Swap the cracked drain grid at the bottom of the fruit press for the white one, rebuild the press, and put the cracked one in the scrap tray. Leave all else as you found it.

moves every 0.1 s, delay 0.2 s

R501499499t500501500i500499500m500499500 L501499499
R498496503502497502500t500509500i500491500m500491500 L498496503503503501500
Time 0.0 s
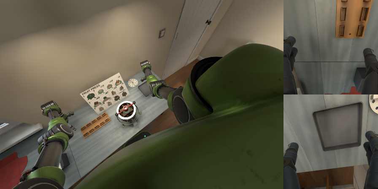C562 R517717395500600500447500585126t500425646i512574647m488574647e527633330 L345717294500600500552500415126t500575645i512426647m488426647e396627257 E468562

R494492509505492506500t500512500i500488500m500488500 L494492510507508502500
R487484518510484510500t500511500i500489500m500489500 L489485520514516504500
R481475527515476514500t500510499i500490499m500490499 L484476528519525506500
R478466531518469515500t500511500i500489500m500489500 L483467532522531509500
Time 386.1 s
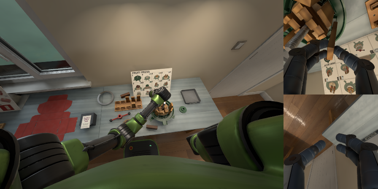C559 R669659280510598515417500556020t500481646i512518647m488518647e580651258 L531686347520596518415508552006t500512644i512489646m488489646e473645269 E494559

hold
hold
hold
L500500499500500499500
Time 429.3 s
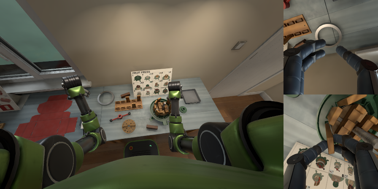C559 R565687351494600494427492432006t500488644i512511646m488510647e554655259 L389659346504598517403500526020t500519646i512482646m488482646e432651266 E494559

R500500499500500501500
R500502499500500502500
R500504499
R500506499
R500507499500500501500
R500507499
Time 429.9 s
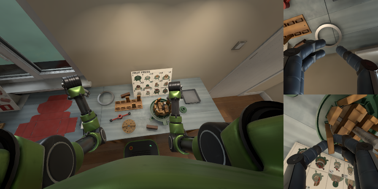C559 R565688351493600494427491432006t500488644i512511646m488510647e554655259 L389659346504598517403500526020t500519645i512482646m488482646e432651266 E494559

R500507499
R500507499
R500507499
R500508499
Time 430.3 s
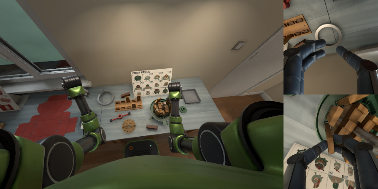C559 R565691351492599494427490432006t500488644i512511646m488510647e554655259 L389659346504598517403500526020t500519646i512482646m488482646e432651266 E494559

R500507500t500518492i500484493m500482492
R500507500
R501506499
R501507499
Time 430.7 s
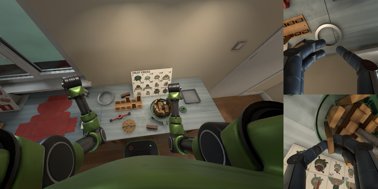C559 R565693351492599494427490432006t500487644i512511646m488510647e554655258 L389659346504598517403500526020t500519645i512482646m488482646e432651266 E494559

R501506499
hold
hold
hold
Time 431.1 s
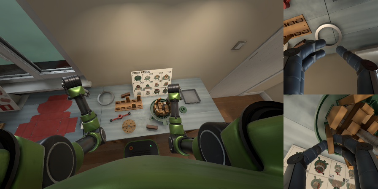C559 R565695351492599494427490432006t500487644i512511646m488510647e554655258 L389659346504598517403500526020t500519646i512482646m488482646e432651266 E494559

hold
Rt500509496i500492496m500491496 L512503499500504500500
R500498499t500501500i500499500m500499500 L526508500499509500500
Rt500498500i500501500m500501500 L544514501498516501500
R501498499t500498500i500503500m500503500 L557518501497521501500
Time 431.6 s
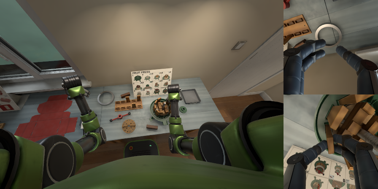C559 R565696351492599494427490432007t500487645i512511646m488510647e554655258 L390659346504599517404500527020t500519646i512482646m488482646e433652264 E494559

R501497499t500497500i500504500m500504500 L565520501497524501500
R501494499t500497500 L567520501497525501500
R500484499i500503500m500504500 L567520501497525501500
R501473498500501500500t500499500i500503500m500503500 L568520501497526501500
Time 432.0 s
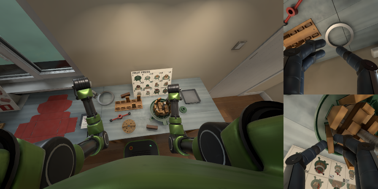C559 R565695351492599494427490432014t500484645i512514646m488514647e554655258 L407665347506599512412500547020t500519645i512482646m488482646e439654259 E494559

R504460497500502500500t500499500 L568520502497526502500
R510451494500504500500 L569520503498526502500
R523448488501507500500 L569521503498525502500
R537450481502512501500 L570521503498525502500
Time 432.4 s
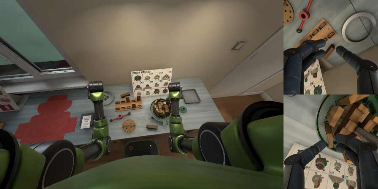C559 R565687351492600494426490433019t500482645i512517647m488517647e554655260 L428671347507600507428500570020t500519645i512482646m488482646e443655254 E494559

R550458474502516501500 L570522502498525502500
R558467470503519500500 L570522502498526502500
R562476468503520500500 L569524502498526502500
R564482466503521499500 L568526502498525503500
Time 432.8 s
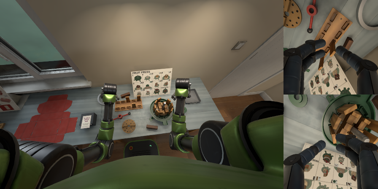C559 R577672346490600498419491443019t500481645i512518647m488517647e555655261 L450678348505600503449500586020t500519646i512482646m488482646e445655252 E494559

R565486465503522499500 L565533502499524503500
R565489464503523498500 L559541501500522502500
R566490464503523498500 L545549499500517501500
R565491463503523498500 L530553499500511500500
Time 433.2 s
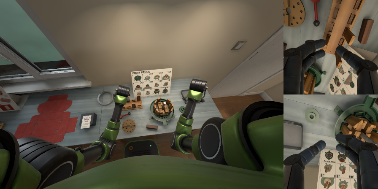C559 R596666336491599503408493462019t500481645i512518647m488517647e557655259 L470687349501600500474501597020t500519646i512482646m488482646e448655254 E494559

R566491463503523498500 L515549498500506500500
R566492462503523498500 L505540498
R566492463503522497500 L500526498
R566492464503522497500
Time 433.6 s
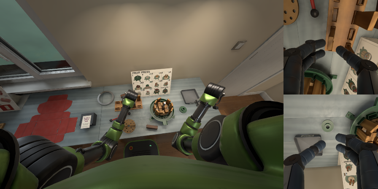C559 R617664325493599509401494486019t500481645i512518647m488517647e561655260 L480703349500600499487501599020t500519645i512482646m488482646e449655253 E494559

R567492465503522497500 L499505499
R567492466503523497500
R566492465502523496500
R564493466502522496500
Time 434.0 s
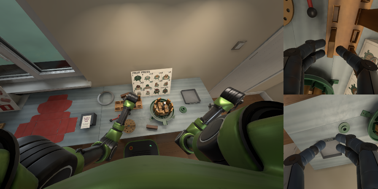C559 R637661314498599514401496509019t500481645i512518647m488517647e568654262 L480707349500600499487501599020t500519645i512482646m488482646e449655253 E494559

R555494469502520497500
R544495475501516497500
R527496484501510498500
R514498491
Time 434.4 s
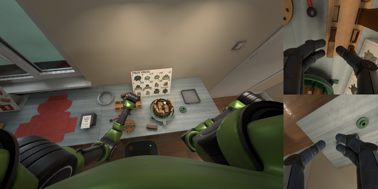C559 R657660304504599516405499532019t500481645i512518647m488517647e577652263 L480708349500600499487501599020t500519645i512482646m488482646e448655252 E494559

hold
R501499498500501499500
hold
hold
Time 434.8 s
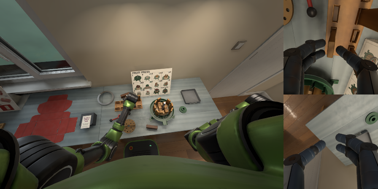C559 R662659301506598516408500538019t500481645i512518647m488517647e579651264 L480708349500600499487501599020t500519645i512482646m488482646e448655252 E494559

hold
hold
R497499499 L498499499
L497500499
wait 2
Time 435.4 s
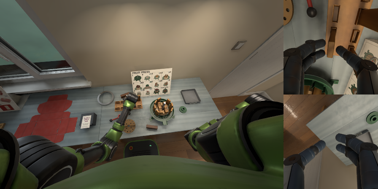C559 R662659301507598516408500538019t500481645i512518647m488517647e579651264 L480708349500600499487501599020t500519645i512482646m488482646e448655252 E494559

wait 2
Lt500495500i500504500m500504500
L500500499
Lt500495500
Lt500495500i500504500m500504500
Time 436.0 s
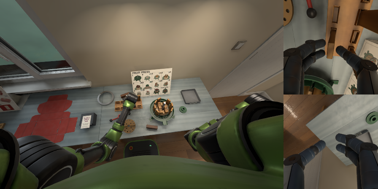C559 R662659301507598516408500538019t500481645i512518647m488517647e578651264 L480708349500600499487501599016t500517646i512483646m488483646e448655252 E494559

L499500499t500495500i500504500m500504500
Lt500499500i500504500m500504500
L499498499t500496498i500502499m500502499
L499495499t500488494i500508496m500508496
L499486499t500480490i500513494m500513494
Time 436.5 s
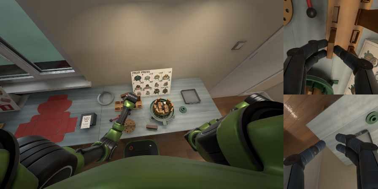C559 R662659301507598516408500538019t500481645i512518647m488517647e578651264 L480708349500600499487501599009t500513646i512487647m488487647e448655252 E494559

L500474499t500479489i500515493m500515493
L504461500
L510452500499501500500t500481491
L522447502499503500500
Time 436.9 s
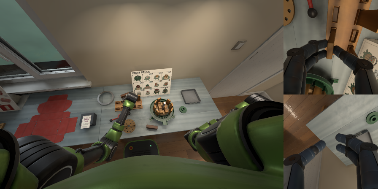C559 R662659301507598516408500538019t500481645i512518647m488517647e579651264 L480703349500600499487501599006t500511644i512487646m488487646e449655253 E494559

L534447503498505500500
L546451504498506500500
L553455504498507500500
L558460504498507500500
